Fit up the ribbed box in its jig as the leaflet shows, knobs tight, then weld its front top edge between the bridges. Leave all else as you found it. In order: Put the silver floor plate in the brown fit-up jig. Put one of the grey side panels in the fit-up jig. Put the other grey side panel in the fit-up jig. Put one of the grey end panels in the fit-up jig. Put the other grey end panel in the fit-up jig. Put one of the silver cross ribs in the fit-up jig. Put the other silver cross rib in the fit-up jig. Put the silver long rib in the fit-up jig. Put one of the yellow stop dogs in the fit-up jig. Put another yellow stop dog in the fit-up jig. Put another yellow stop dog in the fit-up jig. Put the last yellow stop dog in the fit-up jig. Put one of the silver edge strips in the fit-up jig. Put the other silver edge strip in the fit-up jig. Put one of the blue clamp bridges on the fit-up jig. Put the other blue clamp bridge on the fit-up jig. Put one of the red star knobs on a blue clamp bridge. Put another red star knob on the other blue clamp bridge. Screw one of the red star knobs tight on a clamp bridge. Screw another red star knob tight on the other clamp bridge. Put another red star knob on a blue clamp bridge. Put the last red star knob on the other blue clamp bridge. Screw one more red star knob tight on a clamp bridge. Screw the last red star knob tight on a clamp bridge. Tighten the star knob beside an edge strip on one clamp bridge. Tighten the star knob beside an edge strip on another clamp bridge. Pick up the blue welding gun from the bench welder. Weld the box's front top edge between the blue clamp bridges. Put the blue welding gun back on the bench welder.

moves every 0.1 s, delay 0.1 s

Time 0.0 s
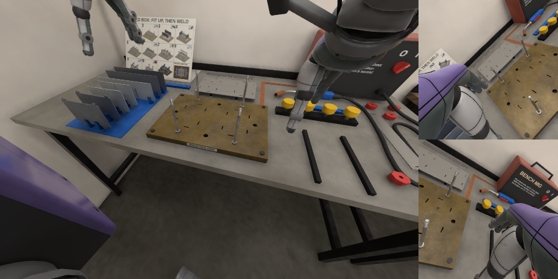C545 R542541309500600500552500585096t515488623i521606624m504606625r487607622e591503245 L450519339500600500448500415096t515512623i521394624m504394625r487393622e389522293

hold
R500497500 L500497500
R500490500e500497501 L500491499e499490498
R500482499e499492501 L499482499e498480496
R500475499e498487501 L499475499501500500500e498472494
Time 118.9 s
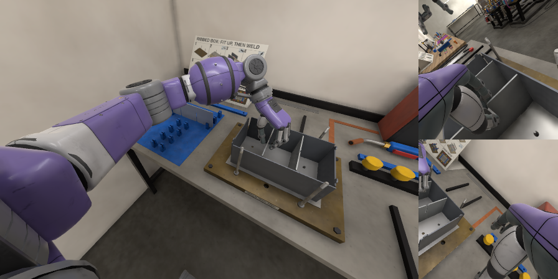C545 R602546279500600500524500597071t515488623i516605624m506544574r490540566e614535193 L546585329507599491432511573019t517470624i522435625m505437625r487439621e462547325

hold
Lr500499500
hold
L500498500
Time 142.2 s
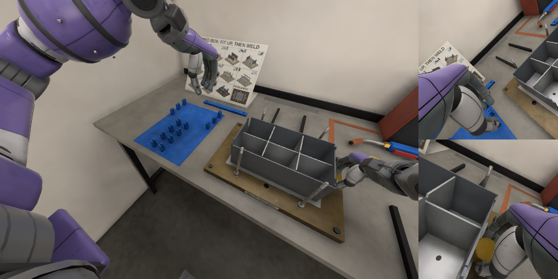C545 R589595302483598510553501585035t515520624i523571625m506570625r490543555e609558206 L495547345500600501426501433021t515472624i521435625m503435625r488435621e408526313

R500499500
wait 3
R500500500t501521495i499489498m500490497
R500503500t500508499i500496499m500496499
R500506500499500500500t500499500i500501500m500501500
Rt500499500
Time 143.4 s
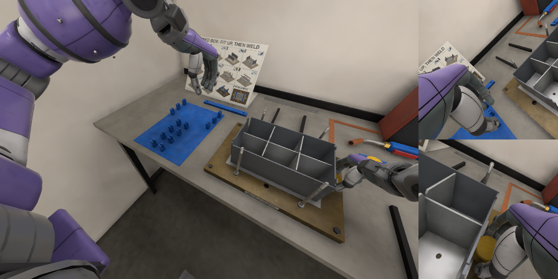C545 R589597302483598509553501585040t515518624i523574625m506573625r490543555e609559205 L495547345500600501426501433021t515472624i521435625m503435625r488435621e408526313

Rt500491500i500512500m500512500r500499505
Ri500508500r500499505
Rm501504500r500499505
Rr500499505
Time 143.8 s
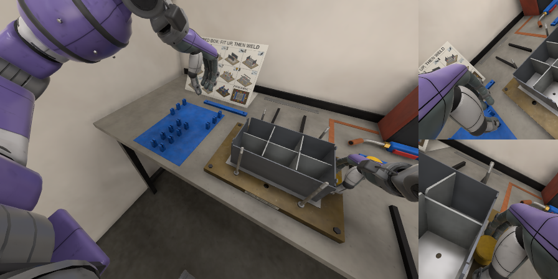C545 R589597302483598509553501585062t514508625i524586626m506585625r490542560e609559205 L495547345500600501426501433021t515472624i521435625m503435625r488435621e408526313

Rr500499504
hold
R500499500
R502494499
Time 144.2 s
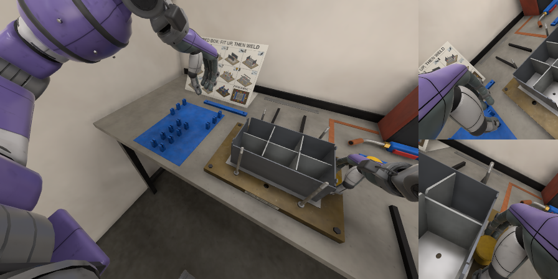C545 R589597302483598509553501585063t514507624i524586626m507586625r490540566e609559206 L495547345500600501426501433021t515472624i521435625m503435625r488435621e409526313

R505487497
R507478496500499500500
R509472496499498498500
R522476497496496493500
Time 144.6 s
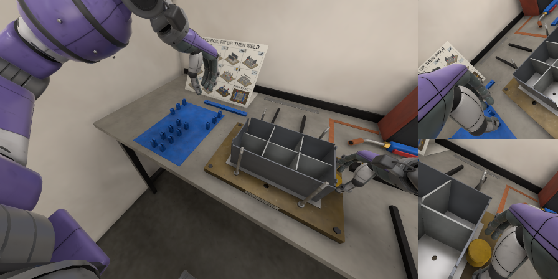C545 R591590301483598509552501586063t514507624i524586626m507586625r490540566e610557205 L495547345500600501426501433021t515472624i521435625m503435625r488435621e408526313

R537485499494494488500
R549494500493493485500
R552499500493493485500
R554502499493493484500
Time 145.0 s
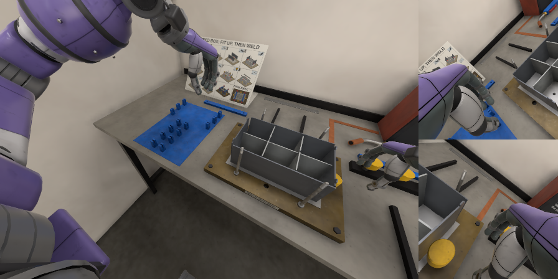C545 R608585300500600500544500590063t514507624i524586626m507586625r490540566e611552205 L495547345500600501426501433021t515472624i521435625m503435625r488435621e408526313

R554502499493492484500e502491502
R554502499494492484500e502491502
R555502499494493484500
R555503499495493483500
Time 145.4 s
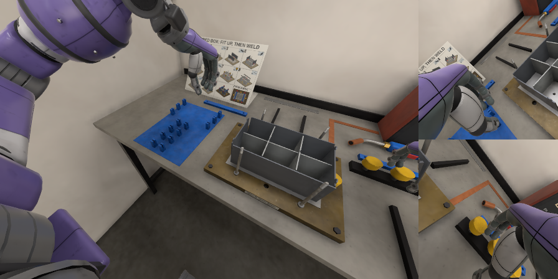C545 R631586299522597491534501594063t514507624i524586626m507586625r490540566e612548206 L495547345500600501426501433021t515472624i521435625m503435625r488435621e409526313

R554502499495492483500
R554503499495492483500
R551505499496492484500
R534515499498494487500
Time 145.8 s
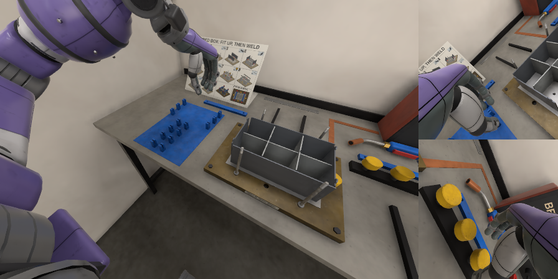C545 R655586299545588487524501597063t514507624i524586626m507586625r490540566e612547208 L495547345500600501426501433021t515472624i521435625m503435625r488435621e409526313

R515525499499496491500
R503527500499498495500
R500519500
R499510500
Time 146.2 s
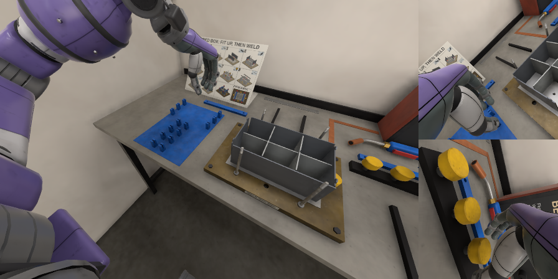C545 R662595298555582488519501598063t514507624i524586626m507586625r490540566e611551209 L495547345500600501426501433021t515472624i521435625m503435625r488435621e408526313

R499504500
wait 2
Rt501502500i500498500m500498500
Rt501505500i500496500m500495500
Ri500495500
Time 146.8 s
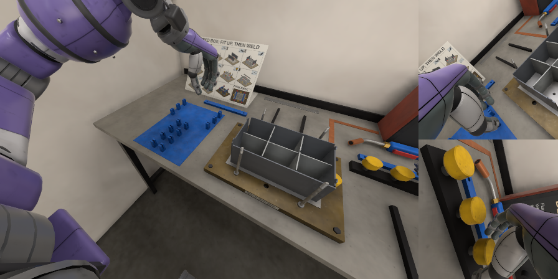C545 R662597298555582488519501598062t515508624i524585626m507585625r490540566e611552209 L495547345500600501426501433021t515472624i521435625m503435625r488435621e409526313

Rt500504500i500495500m500495500
Rt500504500i500495500m500495500
Rt500504500i500495500m500495500
Rt500504500i500495500m500495500
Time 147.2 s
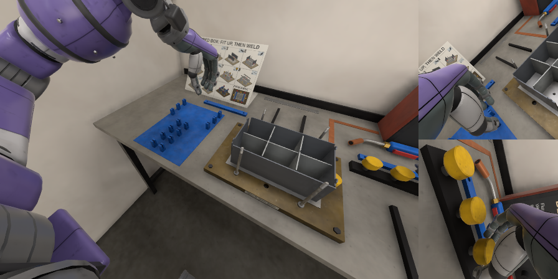C545 R662597298555582488519501598050t515514624i524579626m507579625r490540566e611552209 L495547345500600501426501433021t515472624i521435625m503435625r488435621e409526313

Rt500504500i500495500m500495500
Rt500504500i500494500m500495500
Rt500504500i500494500m500495500
Rt500504500i500497500m500494500
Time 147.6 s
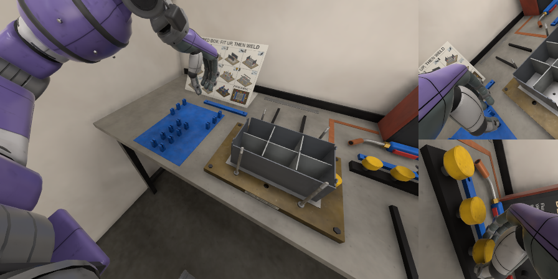C545 R662597298555582488519501598040t515518625i524573626m507573626r490540566e611552209 L495547345500600501426501433021t515472624i521435625m503435625r488435621e409526313

Rt500504499i500497499m500498499
Rt501514497i499493498m500494497r500500498
Rt501524494i499488497m499490496r500500497
Rt501526493i499487497m499488496
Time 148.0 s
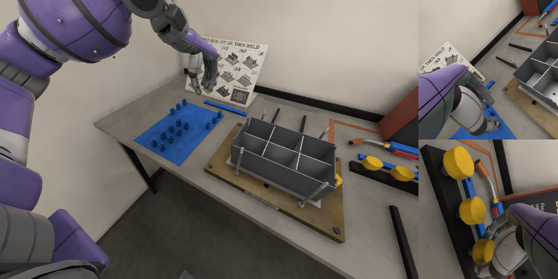C545 R662597298555582488519501598037t516519624i524571625m507571625r490540565e611552209 L495547345500600501426501433021t515472624i521435625m503435625r488435621e408526313

Rt501526493i499486497m499487496r500500497
R500499500i498486497r500500497
R500493500
R500485500r500500497e502491497
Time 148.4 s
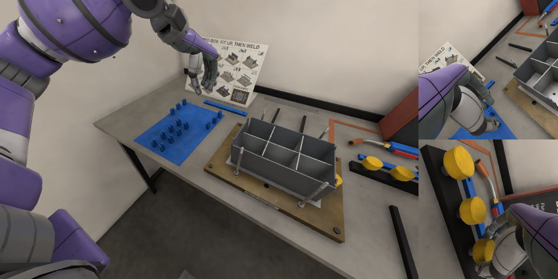C545 R662597298555583488519501598036t515520624i524571625m506571625r490540561e611552209 L495547345500600501426501433021t515472624i521435625m503435625r488435621e408526313

R501471500500498500500
R500459499500496500500r500501497
R497449499501492500500
R493445499500488500500
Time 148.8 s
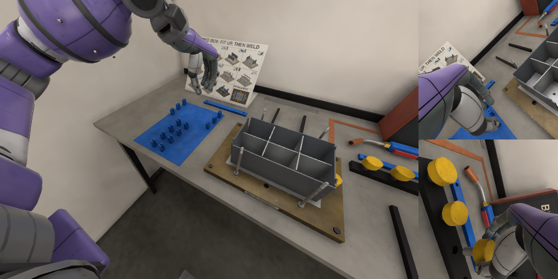C545 R662584298556583490516501599036t515520624i524571625m506571625r490541558e612547208 L495546345500600501426501433021t515472624i521435625m503435625r488435621e408526313

R479450499500486500500r500501499
R462464499500485500500
R448480499500486500500
R443490498500487500500r499501499e501495484
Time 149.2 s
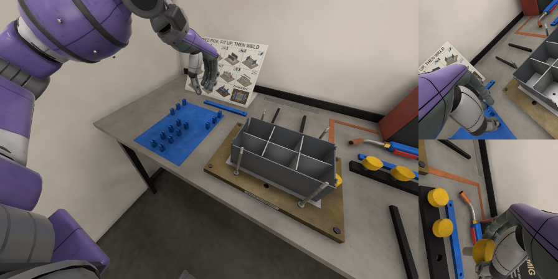C545 R651567298557582502495501600036t515520624i524571625m506571625r490542557e614541203 L495547345500600501426501433021t515472624i521435625m503435625r488435621e408526313

R442496498500488501500e501495487
R441497499500487501500
R440497499499487501500
R440497499500488500500
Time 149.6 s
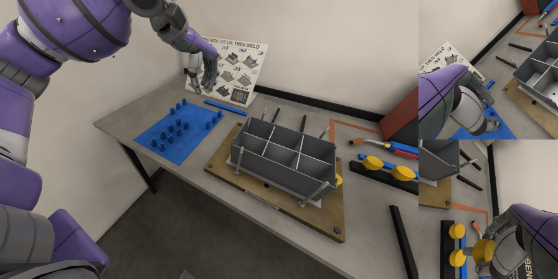C545 R627564298556582512477501597036t515520624i524571625m506571625r489543556e614539197 L495546344500600501426501433021t515472624i521435625m503435625r488435621e408526313

R441497499500488501500
R441497499500488501500
R441497499500488501500
R439497499500487500500
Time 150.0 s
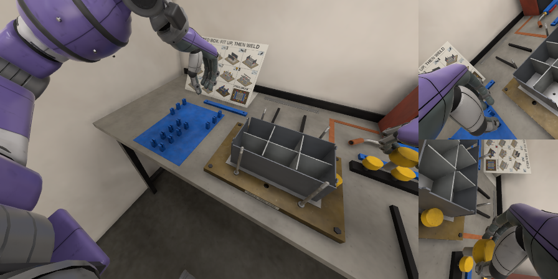C545 R602563298553582522461501592036t515520624i524571625m506571625r489543556e614540198 L495546345500600501426501433021t515472624i521435625m503435625r488435621e408526313

R442496499500487500500e499499518
R441496499500487500500e498498523
R440496499499487501500
R440497498499488501500
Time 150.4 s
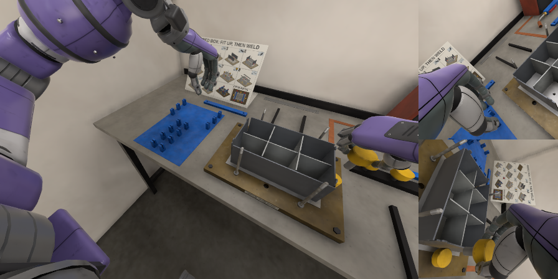C545 R578562298548582531445501583036t515520624i524571625m506571625r489543556e614540206 L495547345500600501426501433021t515472624i521435625m503435625r488435621e408526313

R442496499500488500500
R442498499500487500500
R443504499500486501500
R448514499500485501500e488508530
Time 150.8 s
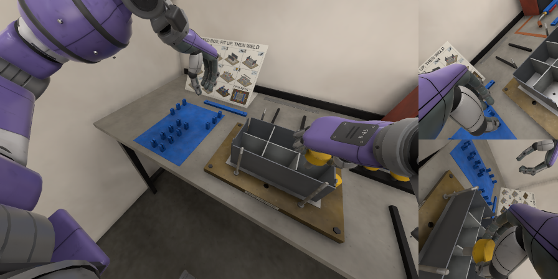C545 R554562298542582539431501572036t515520624i524571625m506571625r489543556e611542221 L495547345500600501426501433021t515472624i521435625m503435625r488435621e408526313

R464531498500485500500
R481546499500486500500
R496550500500489501500
R501547501500491500500
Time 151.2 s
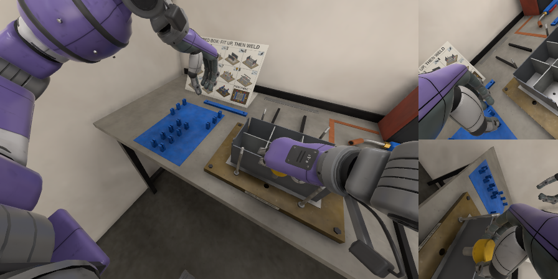C545 R540576298533582546418501557036t515520624i524571626m506571625r489543556e607549227 L495547345500600501426501433021t515472624i521435625m503435625r488435621e409526313

R503535502500495500500
R502523503
R501512502
hold
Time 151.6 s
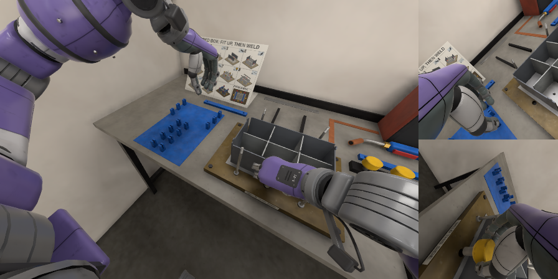C545 R541589299530582548414501552036t515520624i524571626m506571625r489543556e607557220 L495547345500600501426501433021t515472624i521435625m503435625r488435621e409526313

hold
hold
R501498501498500500500
R502498505495500500500
R502499507494500500500
